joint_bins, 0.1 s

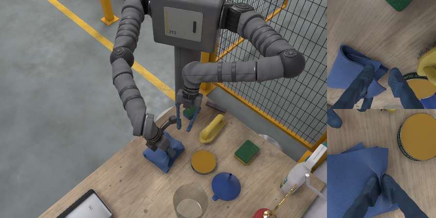R joints 86 -6 -84 36 -110 102 -146, 632 108 59, -15 32 -94, 43 87 23, 3. L joints 104 40 -108 125 -137 89 -113, 508 130 82, 42 -2 -91, -5 100 -4, 25. Camera 1100 289 1086, -53 -22 -82, -33 94 -5

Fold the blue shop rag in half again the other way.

128 128 128 128 128 128 128 0 125 129 125 124 125 119 119 52
